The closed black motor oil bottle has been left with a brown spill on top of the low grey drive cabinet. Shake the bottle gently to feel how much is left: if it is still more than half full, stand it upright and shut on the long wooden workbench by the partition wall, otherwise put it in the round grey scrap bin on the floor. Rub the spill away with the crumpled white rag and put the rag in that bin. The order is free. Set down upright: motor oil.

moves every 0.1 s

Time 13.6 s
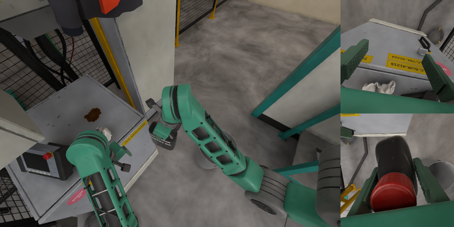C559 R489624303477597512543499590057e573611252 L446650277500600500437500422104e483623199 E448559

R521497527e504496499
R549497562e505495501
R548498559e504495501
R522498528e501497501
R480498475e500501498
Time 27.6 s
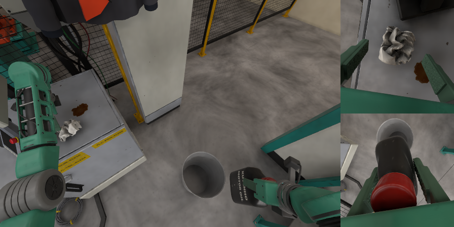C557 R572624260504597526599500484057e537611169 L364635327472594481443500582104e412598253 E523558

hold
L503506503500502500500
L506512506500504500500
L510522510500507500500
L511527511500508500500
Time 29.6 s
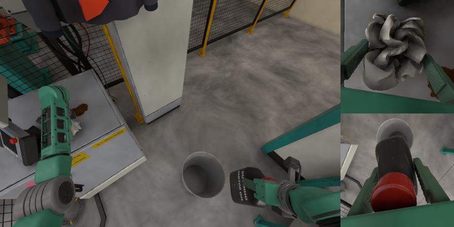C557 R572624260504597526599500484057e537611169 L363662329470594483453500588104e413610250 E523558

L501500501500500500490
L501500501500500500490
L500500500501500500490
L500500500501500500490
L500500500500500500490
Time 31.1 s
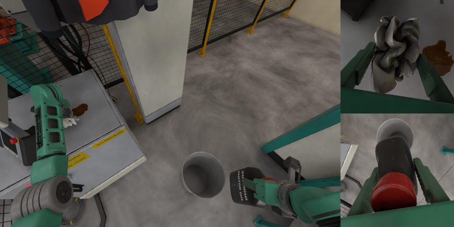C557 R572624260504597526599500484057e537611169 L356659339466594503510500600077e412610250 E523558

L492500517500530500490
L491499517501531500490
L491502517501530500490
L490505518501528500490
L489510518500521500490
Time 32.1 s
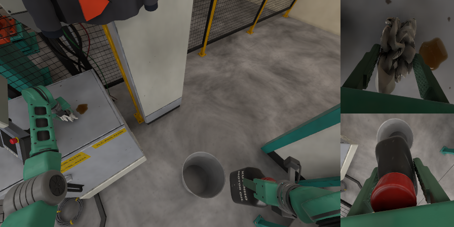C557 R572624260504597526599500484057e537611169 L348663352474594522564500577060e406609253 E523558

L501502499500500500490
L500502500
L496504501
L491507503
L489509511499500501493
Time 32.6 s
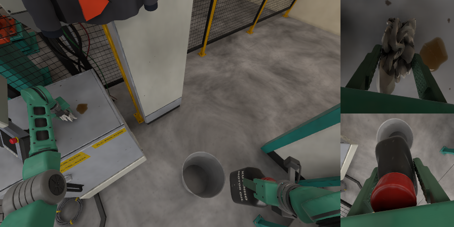C557 R572624260504597526599500484057e537611169 L347663353474594523564499577056e405608254 E523558

L492510519
L503512530
L515513539
L528514546
L538514548
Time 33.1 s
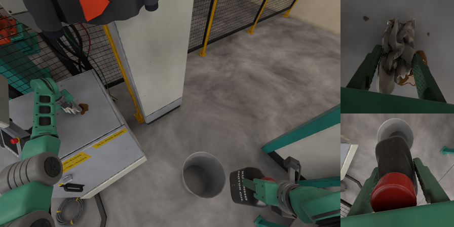C557 R571624260504597526599500484057e537611169 L348663368472593522564501577055e403600267 E523558

L546515544500500498500
L551516538
L550517527
L547517516
L539518500
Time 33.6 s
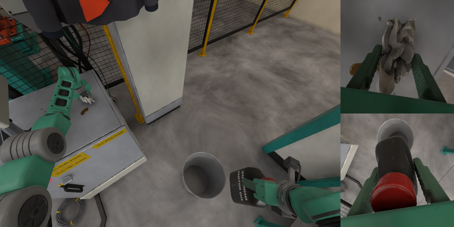C557 R571624260504596526599500484057e537611169 L366663386471593523564500577055e408589281 E523558

L531518486
L518519471
L506519458
L491519447
L478519440
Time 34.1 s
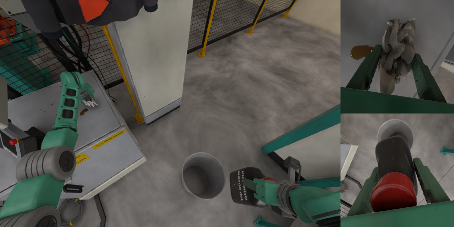C557 R572624260504596526599500484057e537611169 L371664377472593525565498576055e412602268 E523558

L467519439
L462519443
L459519450
L459519459
L463519472
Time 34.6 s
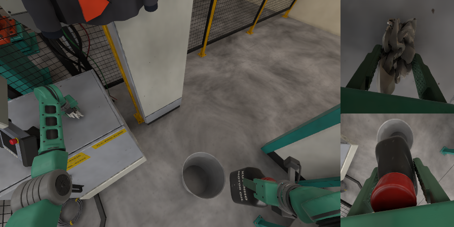C557 R572624260504596526599500484057e537611169 L355664358473593525565498576055e408610253 E523558

L470519485
L481519500
L491519513
L505518527
L518518539
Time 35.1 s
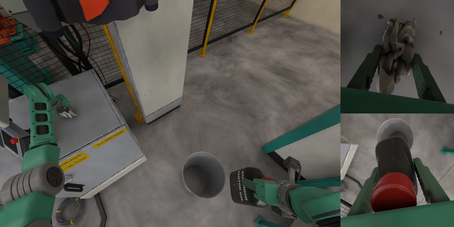C557 R571624260504597526599500484057e537611169 L344664361472593524564500577054e404605260 E523558

L533517546
L543517547
L550517542
L552518534
L551518523
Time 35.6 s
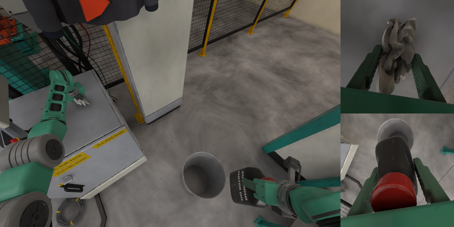C557 R571624260504597526599500484057e537611169 L359664382471593523564500577055e406591278 E523558

L547519511
L538519496
L528519481
L515519466
L503519454
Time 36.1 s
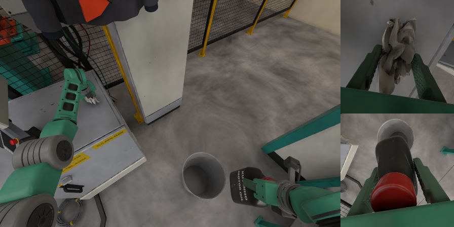C557 R571624260504596526599500484057e537611169 L372664385472593525564499577055e412596275 E523558

L487519445
L475519441
L465519440
L460519443
L459519451
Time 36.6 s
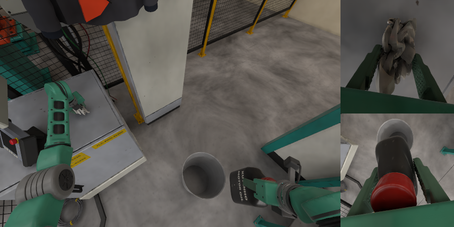C557 R572624260504596526599500484057e537611169 L360664362473593526565498576055e410609257 E523558

L461519461
L474519473
hold
hold
hold
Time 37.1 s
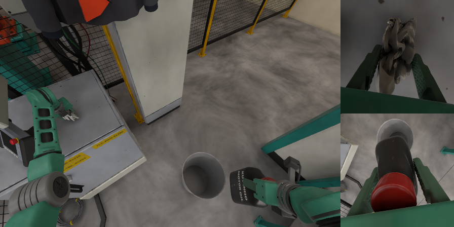C557 R571624260504596526599500484057e537611169 L350664354473593526565498576055e407611252 E523558

hold
L504511490
L508501489
L519484489496500498500
L531467492497503499500
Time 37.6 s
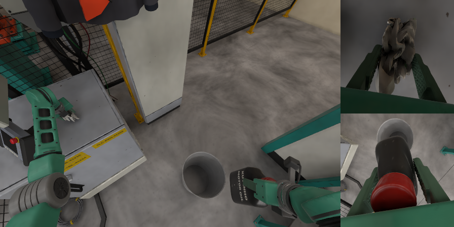C557 R571624260504597526599500484057e537611169 L352663352474594523564499577055e408611252 E523558

L546458496499507500500
L559464494500511500500
L570474490500514499500
L573479489500515499500
L575482490500516499500
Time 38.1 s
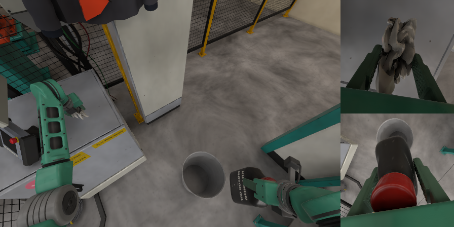C557 R572624260504597526599500483057e537611169 L375649349477594526575499566055e418613243 E523558

L574486490499515499500e519501479
L576492489499516498500e518502479
L575498488500516498500e516503480
L576505488500516499500e514506479
L575509488500515499500e512506481
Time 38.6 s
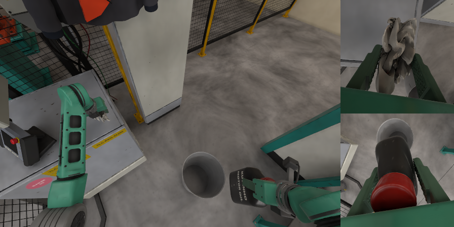C557 R572625260504597526599500483057e537612169 L413646343487594531590499543055e426615233 E523558

L574514488500515499500e510506482
L572518488500515499500e509506484
L570521488500515499500
L565522489500514499500
L550518492501510499500
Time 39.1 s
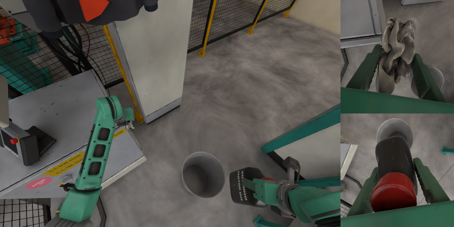C557 R572625260504597526599500483057e537611169 L443653337494594533597498523055e430618226 E523558

L533512495501507499500
L516505497
hold
L501500500
hold
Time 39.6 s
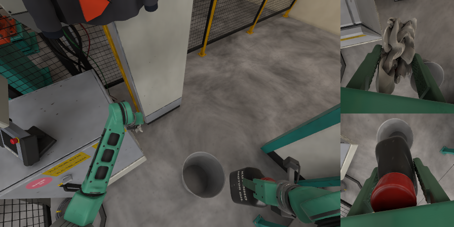C557 R572625260504597526599500484057e537611169 L455657335498594534599497514055e431619225 E523558

hold
L506504498500502500500
L514510495500505501500
L528521488501509503500
L540529482501513504500
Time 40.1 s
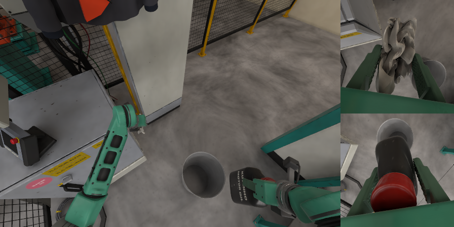C557 R572625260504597526599500484057e537611169 L458659334498594534599498511055e431620224 E523558

L550536477502516504500
L553539476502518503500
L554540475503518503500
L554540475503518504500
L555540475503518504500
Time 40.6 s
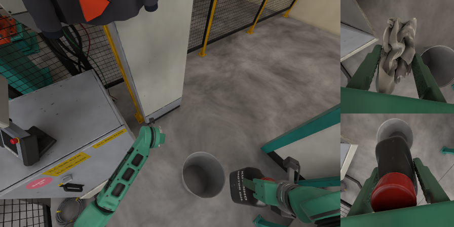C557 R571625260504597526599500484057e537611169 L483678322501593538598506482055e431624219 E523558

L555540476503518503500
L555540476503519503500
L555540475503519503500
L556539475503518503500
L556539475504518502500
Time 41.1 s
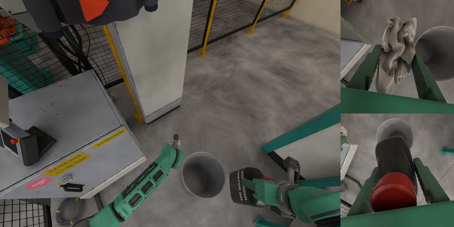C557 R571625260504597526599500483057e537611169 L509698310507591541588514454055e436626220 E523558

L556539476504518502500
L556540475504519502500
L556539476504518501500
L555538476505518501500
L554537476505518501500
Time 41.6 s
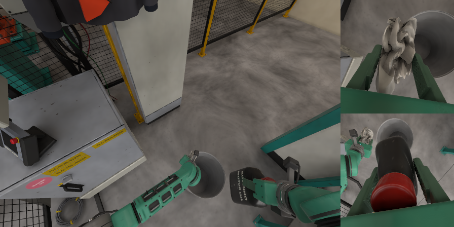C557 R572625260504597526599500483057e537611169 L534716298516588544571521432055e448627225 E523558

L550534478504516501500
L539525483503512500500
L526516489502508500500
L512508495501505500500
L504503499
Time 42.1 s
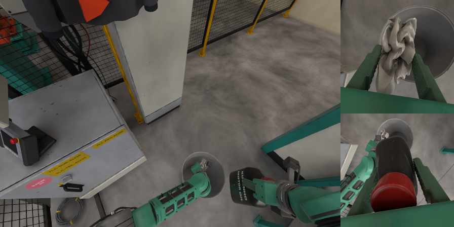C557 R572625260504597526599500484057e537611169 L550727290523587545557525422055e462624228 E523558

hold
hold
hold
hold
hold
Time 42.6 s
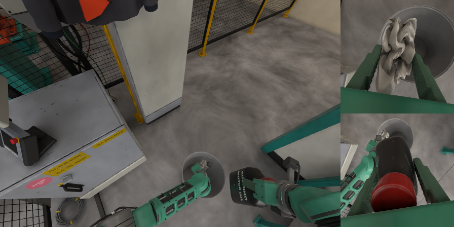C557 R572625260504597526599500484057e537611169 L551728290523587544556525421055e462624228 E523558

L501500502
hold
hold
hold
hold
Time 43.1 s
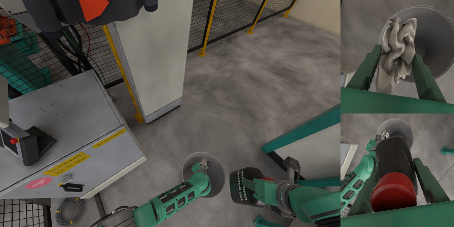C557 R572625260504597526599500484057e537611169 L551728291523587544556525421055e463624229 E523558

R500499500 L500500500
R500501500e500503500 L500503500e500503500
R500506500e500508501 L500508500e500507500
R501511500e500513501 L501514500e500513500
R501516500e500517501 L501518501e500518500
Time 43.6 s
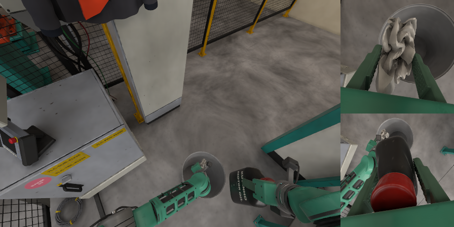C557 R572625260504597526599500484057e537612169 L550728291523587544556525421055e463623229 E523558

R500520500e500520500 L501521501e501520501
R500524500e500522499 L501525501e503520502
R500525500e500523499 L501526501e503521502
R501523500e500523500 L501525500e501523501
R500521500e500523501 L500524500e500523500
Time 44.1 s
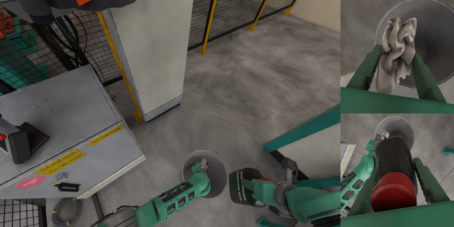C557 R572626260504597526599500484057e536612168 L551729291523587544556525421055e464623229 E523558

R500520500e500522501 L500522500e499523500
R500521500e500522500 L500522501e499523500
R501521500e500522500 L501523501e500523500
R501520500e500522501 L501523500e499524500
R500521500e500522501 L501523500e500524500
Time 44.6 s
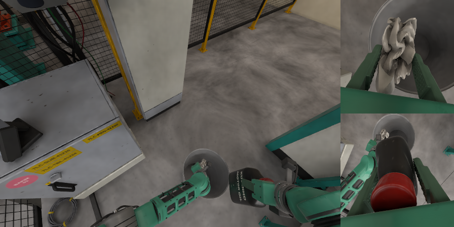C557 R572626260504597526599500484057e536612168 L551729291523587544556525421055e464623229 E523558

R500520500e500522501 L501522500e499524500
R500521500e500522500 L500523500e499524500
R500521500e500522501 L500523500e500523500
R501521500e500522500 L500523501e500523500
R501521500e500523501 L501523501e500523500
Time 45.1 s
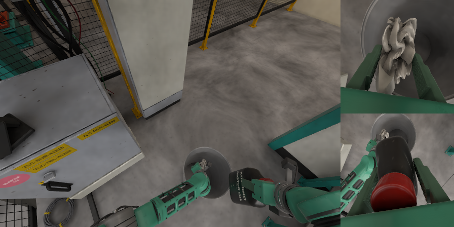C557 R571627260504597526599500484057e536612168 L551729291523587544556525421055e464623229 E523558

R501521500e500522501 L501523501e500523500
R500521501e500522501 L501523500e500523500
R500521501e500522501 L500523500e499524500
R500521500e500522501 L501522500e499523500
R500520500e500522500 L500522501e499523500
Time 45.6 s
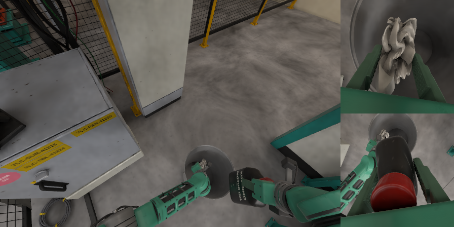C557 R572626260504597526599500484057e536613169 L551729291523587544556525421055e464624229 E523558

R501521500e500522500 L501523501e500523500
R500520500e500522501 L500523501e499524500
R500520500e500522501 L500522500e499523500
R500519500e500521501 L500521500e499522500
R501519500e500520501 L501521500e499522500
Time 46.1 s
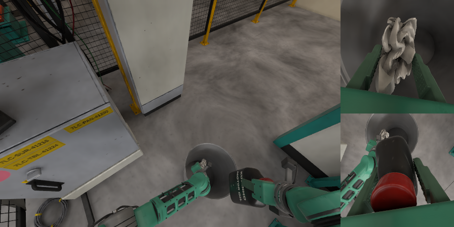C557 R571626260504597526599500484057e536612168 L551729291523587544556525421055e464623229 E523558

R501520500e500521500 L501522500e500522500
R501521500e500522500 L501522501e500522500
R500520500e500522500 L501522501e500522500
R500519500e500521501 L500522501e499523500
R500516500e501519502 L501519500e497524499
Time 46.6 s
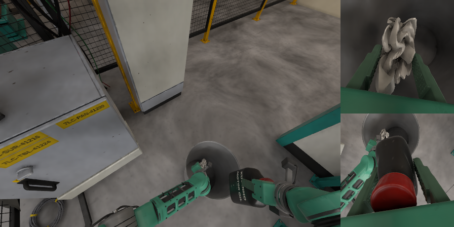C557 R571626260504597526599500484057e536612168 L551729291523587544556525421055e464623229 E523558

R501513501e501517502 L500514500e495522498
R501507501e501511502 L501509500e496515498
R500502501 L501504501
hold
hold
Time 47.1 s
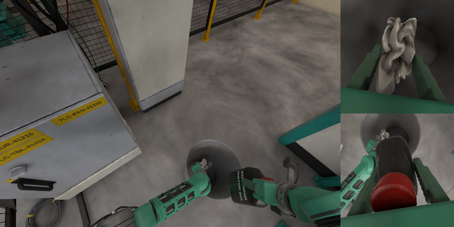C557 R571625260504597526599500483057e537612169 L551728291523587544556525421055e463624229 E523558

hold
hold
L501500500500500500540
R501498500 L501500500500500500540
L501500501500500500540
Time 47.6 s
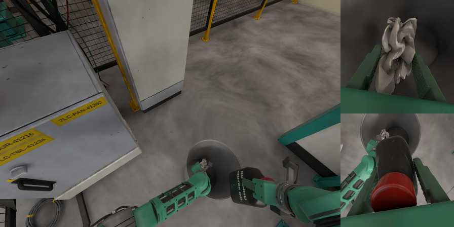C557 R571625260504597526599500484057e537612169 L551728291523587544556525421055e463624229 E523558

L500500501500500500540
L500500501500500500540
L500500500500500499540
hold
hold
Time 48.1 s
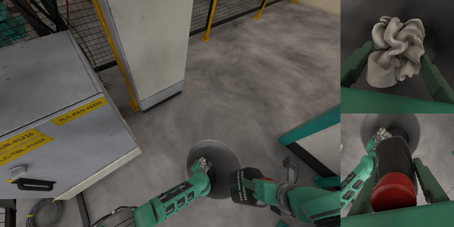C557 R572625260504597526599500484057e537612169 L551728291524586544557525421090e463624228 E523558

hold
hold
hold
hold
L501493500
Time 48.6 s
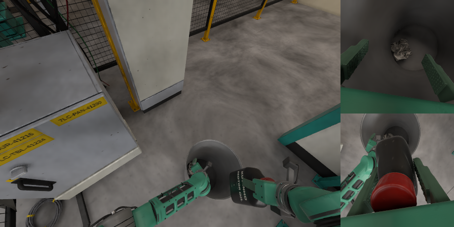C557 R572625260504597526599500484057e537612169 L551728291524586544557525421104e462624228 E523558

L501483500
L501466501
L500454501
L499443501
L497440499
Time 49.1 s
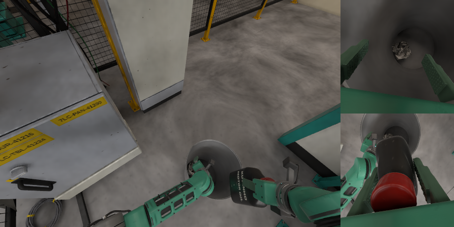C557 R572625260504597526599500484057e537612169 L551712291524586544557525421104e455625225 E523558

L488440495
L477446490
L461457483
L450468477
L442479473
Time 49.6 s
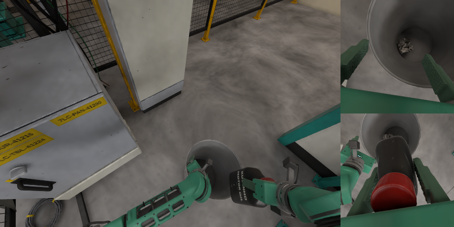C557 R572625260504597526599500484057e537612169 L538688285524586544557525421104e437626217 E523558

L441483473
L442485474
L448486477
L461490483
L474494489
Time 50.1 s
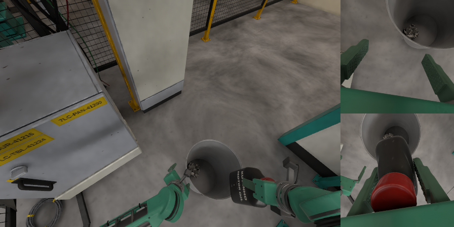C557 R571625260504597526599500484057e537612169 L513681273524586544557524421104e412623205 E523558

L487497495
Le497493499
hold
hold
hold
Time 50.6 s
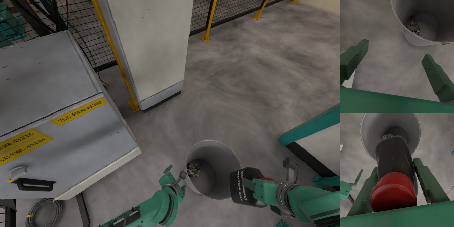C557 R572625260504597526599500484057e537612169 L509680272524586544557525421104e409621203 E523558

E494499
E476495
E448489
E416483
E385477
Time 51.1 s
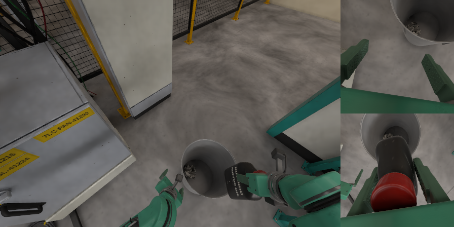C555 R566626271500597526600500500057e547612175 L503681272516586548569525432104e415622188 E513556

E361472
E344468
E335466
E335466
E344468
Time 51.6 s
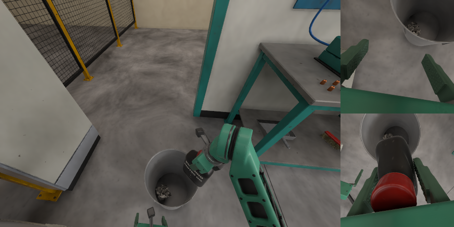C546 R521628304482597519571500570057e575615223 L476683261478586545597525500104e473625139 E468547

E363472
E389477
E421484
hold
hold
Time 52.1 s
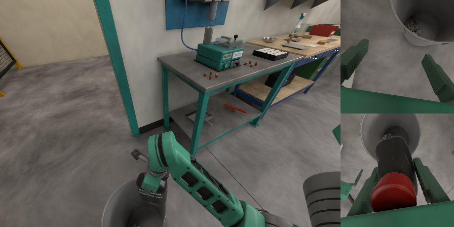C540 R481630303475597506524500597057e569617261 L464686242458586527583525550104e525627137 E437541

hold
hold
hold
hold
hold
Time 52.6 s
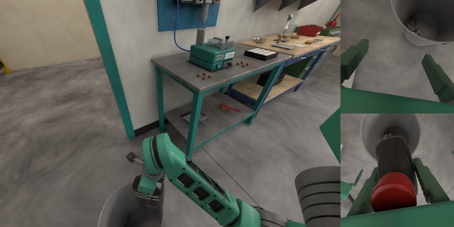C539 R478631302474597505520500598057e567617264 L464686241456586525580525554104e529627138 E435540

R500497500
R500495500 L500497500e500496501
R500491500 L500493500e500492501
R500485501e499487501 L500487501e500486501
R500480501e499483501 L500483501e500482501
